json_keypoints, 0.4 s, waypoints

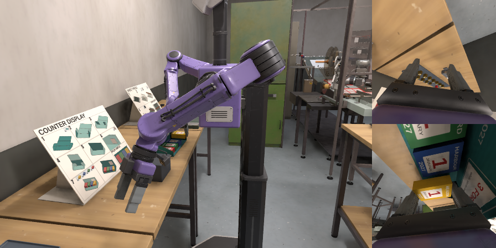R 282 -185 937, -4 -45 -89, 99 -11 0, 79. L 281 594 993, 33 33 -89, -70 71 0, 70. Base. Camera 12 1158 1374, 16 -95 -27, -99 -16 -3
{"right": {"points": [287.1, -131.3, 1043.7, 232.5, -180.1, 936.4, 331.0, -190.5, 936.8]}, "left": {"points": [241.6, 554.8, 1098.9, 249.5, 626.4, 992.8, 312.7, 561.9, 992.4]}, "base": [0.0, 0.0, 0.000]}

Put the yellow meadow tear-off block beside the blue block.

{"right": {"points": [287.1, -137.6, 1034.9, 237.4, -186.9, 927.7, 326.1, -196.3, 928.0]}, "left": {"points": [241.5, 554.8, 1098.9, 249.4, 626.5, 992.8, 312.6, 561.9, 992.4]}}
